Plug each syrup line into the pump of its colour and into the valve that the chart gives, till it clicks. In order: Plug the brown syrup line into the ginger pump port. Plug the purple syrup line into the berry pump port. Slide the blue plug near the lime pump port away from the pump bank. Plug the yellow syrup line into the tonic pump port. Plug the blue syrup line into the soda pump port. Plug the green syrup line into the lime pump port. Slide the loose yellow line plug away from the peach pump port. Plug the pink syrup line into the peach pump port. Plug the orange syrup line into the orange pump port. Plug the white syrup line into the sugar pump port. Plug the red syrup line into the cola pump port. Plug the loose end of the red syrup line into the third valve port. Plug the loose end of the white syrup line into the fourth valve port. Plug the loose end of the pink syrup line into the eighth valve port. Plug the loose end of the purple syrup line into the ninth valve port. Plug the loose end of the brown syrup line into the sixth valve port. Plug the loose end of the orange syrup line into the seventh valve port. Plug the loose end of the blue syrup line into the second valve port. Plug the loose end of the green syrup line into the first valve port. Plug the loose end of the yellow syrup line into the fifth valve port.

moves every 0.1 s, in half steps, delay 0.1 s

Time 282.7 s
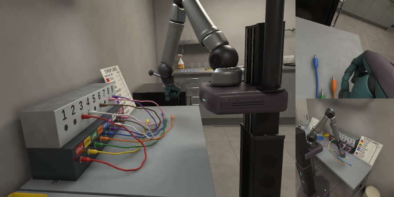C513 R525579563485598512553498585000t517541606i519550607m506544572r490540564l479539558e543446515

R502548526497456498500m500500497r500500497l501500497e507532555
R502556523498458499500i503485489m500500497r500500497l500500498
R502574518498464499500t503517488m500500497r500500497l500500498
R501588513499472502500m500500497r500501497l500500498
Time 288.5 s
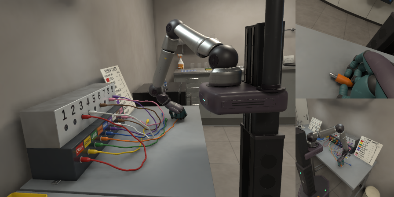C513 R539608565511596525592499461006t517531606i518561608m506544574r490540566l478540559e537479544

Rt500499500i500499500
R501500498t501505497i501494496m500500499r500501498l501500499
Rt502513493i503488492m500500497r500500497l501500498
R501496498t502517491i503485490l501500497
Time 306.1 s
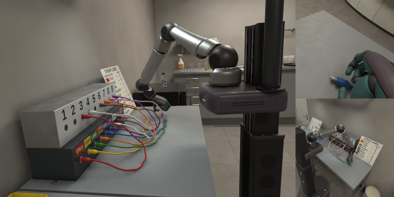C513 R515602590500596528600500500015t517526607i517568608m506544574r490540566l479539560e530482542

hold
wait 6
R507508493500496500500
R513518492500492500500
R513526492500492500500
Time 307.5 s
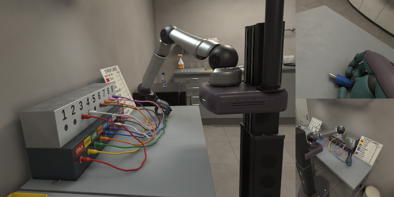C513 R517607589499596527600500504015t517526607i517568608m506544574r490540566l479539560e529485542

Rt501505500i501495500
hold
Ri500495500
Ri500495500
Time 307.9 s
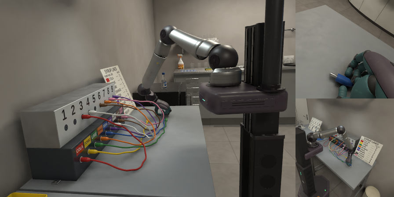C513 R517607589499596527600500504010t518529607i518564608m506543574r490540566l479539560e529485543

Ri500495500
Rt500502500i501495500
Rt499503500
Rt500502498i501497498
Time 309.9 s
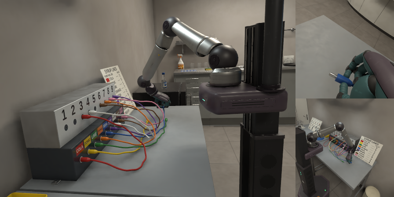C513 R518595588499596527600500505003t518534606i519558608m506544563r490542556l478541551e533476540

R568428435503484499500
R565426418503480499500
R552434405503476499500
R530446390502474501500
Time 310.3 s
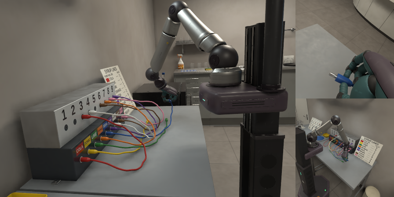C513 R529582576495596529599500516002t518534606i519558608m506545563r490543556l478541551e540459531

R511456380502472501500
R497464375503472502500
R491468374504470501500
R488470374504470501500
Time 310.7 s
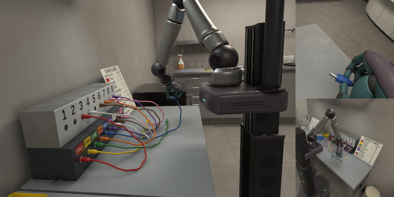C513 R531574554489595530594501534002t518534606i519558608m506545563r490543556l478541551e543446516

R485470375502470501500
R484472376502472501500
R481474377502472501500
R471476377503472502500
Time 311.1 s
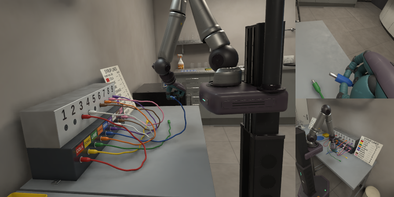C513 R528569531483594529586500551002t518534606i519558608m506545563r490543556l478541551e544440503

R463476379503470502500e494490455
R451478383502472501500
R439480389501472503500
R428482396501474503500
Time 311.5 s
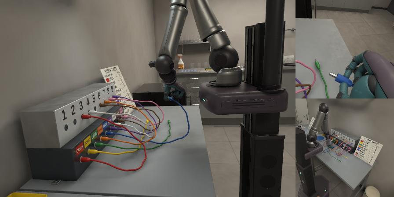C513 R521564509476593528575499566002t518534606i519558608m506545563r490543556l478541551e543438494

R419484402501474503500
R413486408501476503500
R408488412501476503500
R406490413501478503500
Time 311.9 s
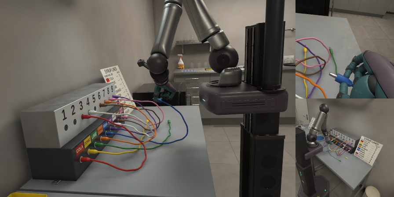C513 R505562491471592525564500577002t518534606i519558608m506545563r490543556l478541551e536440489

R405490415501478503500
R406490418501476503500
R408490419501476503500
R408488419501476506500
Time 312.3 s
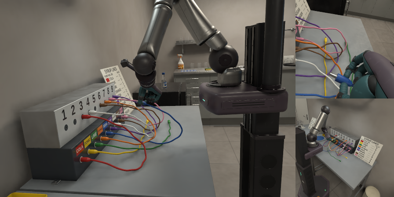C513 R487560475467592521552500585002t518534606i519558608m506545563r490543556l478541551e526445484

R409488420501476506500
R408488419502476504500
R408490419501476503500
R407492416501478503500
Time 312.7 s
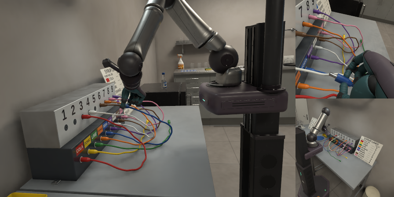C513 R470558460462591516539500592002t518534606i519558608m506545563r490543556l478541551e518451478

R406492420499478504500
R408502433501478506500
R410516452501480506500
R414532474501484503500
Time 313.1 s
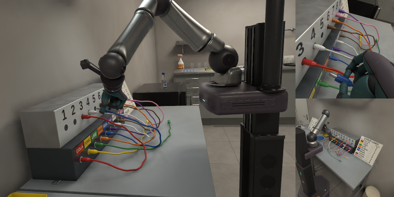C513 R452558445459590512526500597002t518534606i519558608m506545563r490543556l478541551e510459471

R423542492499488502500
R436544505
R450540510501496503500
R471526507
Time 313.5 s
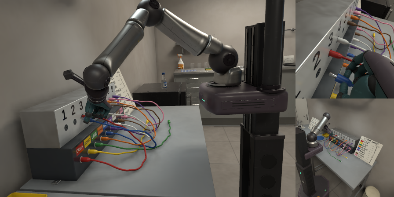C513 R438565443458590509520500598002t518534606i519558608m506545563r490543556l478541551e503468467

R489510505501498503500
R501500503499498502500
hold
hold
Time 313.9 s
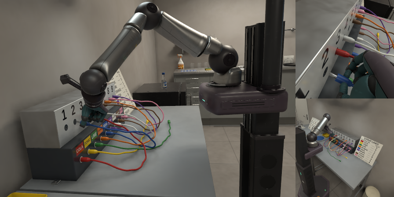C513 R436567443457590509519499598002t518534606i519558608m506545563r490543556l478541551e501471466

hold
hold
R502500504
R504500505t502516492i503482488m500501500
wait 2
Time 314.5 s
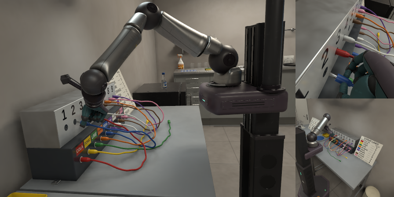C513 R436568444457590508518500598003t519534606i519558608m506545563r490543556l478541551e501471466

hold
R495498504
R487500506
R484500506
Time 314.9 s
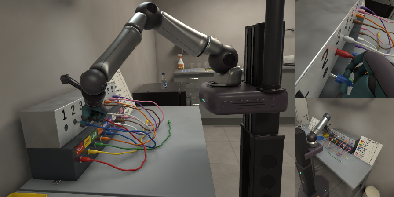C513 R435568444457590508518500598003t519534606i519558608m506545563r490543556l478541551e501471466

R489496505
R493490503
R496488502500502500500
R494486501500504500500
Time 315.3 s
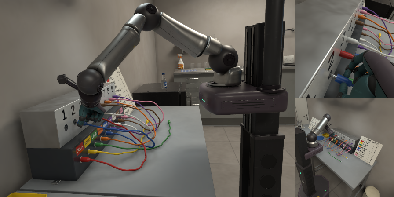C513 R433567444457590509519500598003t518534606i519558608m506545563r490543556l478541551e500472467

R493486500499506502500
hold
hold
hold
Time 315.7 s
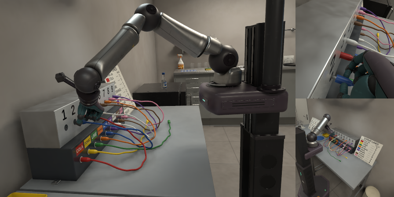C513 R432566444457590510522500598003t518534606i519558608m506545563r490543556l478541551e500473466

R493494503500506500500
R489494502500510500500
R486494503499514502500
R485494504501514503500
R481494507501512506500
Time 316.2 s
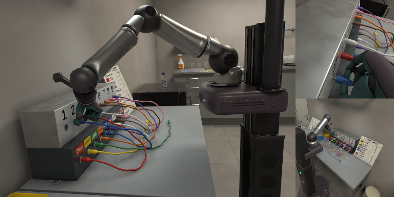C513 R431566444458590512527500596003t517534606i519558608m506545563r490543556l478541551e499475465

R478496507501512506500
R478496507501510506500t506516491
R481496507501506506500
R484496506503504507500t504517490i503482488
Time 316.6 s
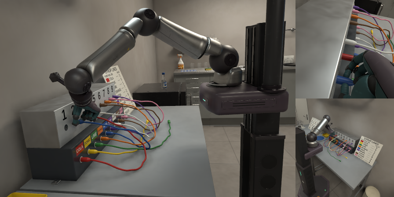C513 R429566445457589515534500594003t515534606i519559608m506545563r490543556l478541551e498477463

R486496507502500508500
R494496506502490508500
R501498506501480506500
R501498506501482503500
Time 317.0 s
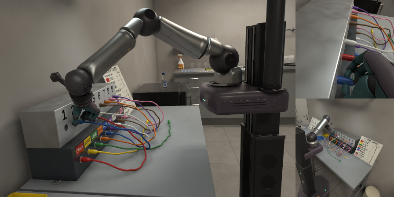C513 R429566445454587516533500594003t514535606i518559608m506545563r490543556l478541551e498477463

hold
hold
hold
R502498504500496500500
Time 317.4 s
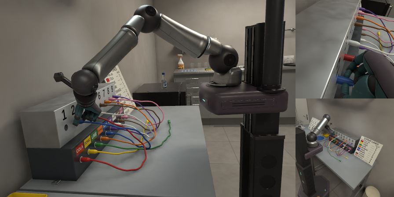C513 R429566445452587513526500597003t515534606i518559608m506545563r490543556l478541551e499474464

R505498503500492500500
hold
Rt503513493i503486492
Rt501505498i501495498
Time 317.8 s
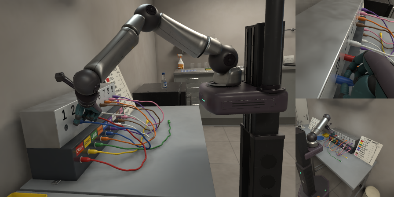C513 R429566445451587511522500597003t516534606i518558608m506545563r490543556l478541551e500473465

Rt499499500i500501500
R503500502t499497500i500503500
Rt499495500i499505500
Rt500492500i499509499m500499505r500498504l500500503
Rt501494501i499507500m500498507r500499503l500499503
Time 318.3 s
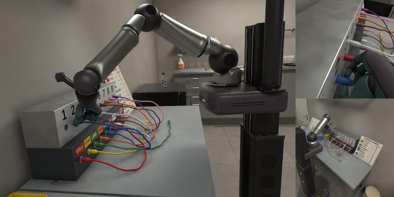C513 R429566445452587511522500598010t515529606i518563608m506545563r490543556l478541551e500473465

Rt502498500i500503500m500498507r500498507l501498506
R503494502m500500506r500499504l500499503
R513472499500504500500m500500504r500500504l500500503
R527450503500512500500m500500503r500500502l500500502
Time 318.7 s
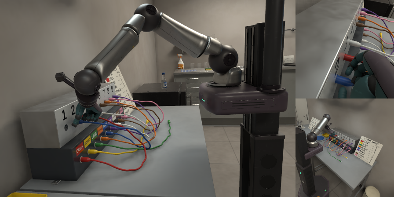C513 R429565445452587511522500597015t517526607i517568608m506543572r490541563l478540556e500473465

R548440525498520499500r500500502
R564448555497526498500r500500502l500500501
R571464584495530497500r500500502l501500501
R573478599495530497500r500499501
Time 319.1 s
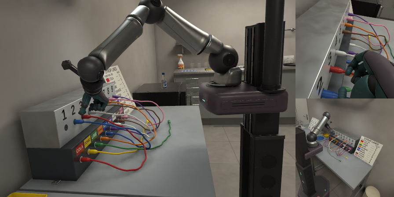C513 R438556451454587516534501594015t517526606i518568608m506543574r490541565l478540558e504466468

R574490605496528495500
R574494605496528495500l500499501
R574496605496528495500
R574496605495530497500
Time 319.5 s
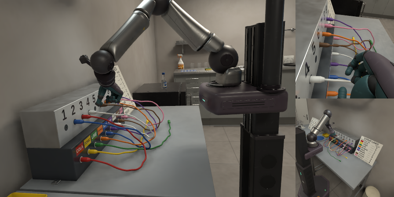C513 R451554470459589521551502586015t517526606i518568608m506543574r490540566l479539559e511457479

R576494606495528497500
R576494606496528495500
R576494606496528495500
R574494605496528495500
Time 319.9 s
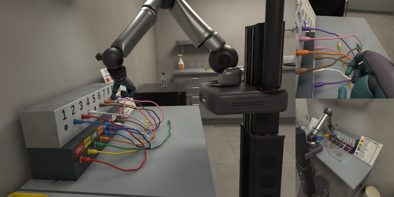C513 R465553489465590526565504576015t517526606i518568608m506543574r490540566l479539560e520450488

R572494604497528498500
R574494605498528496500
R574494605496528495500
R574492605496528495500
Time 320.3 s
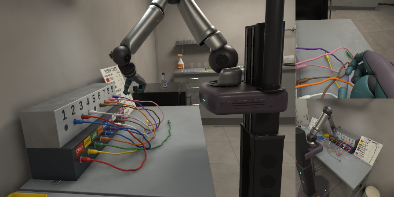C513 R478553508472591529577504563015t517526606i518568608m506543574r490540566l479539560e530445495

R574492602495528497500e548484532
R575492603497528498500
R574492605497528498500
R573492607495528497500
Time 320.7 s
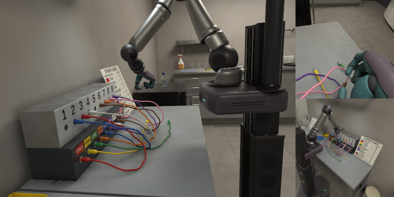C513 R491552527479593531587504549015t517526606i518568608m506543574r490540566l479539560e539441501

R572492604496528495500
R571492606496528495500
R571492606498528496500
R573494607497528498500
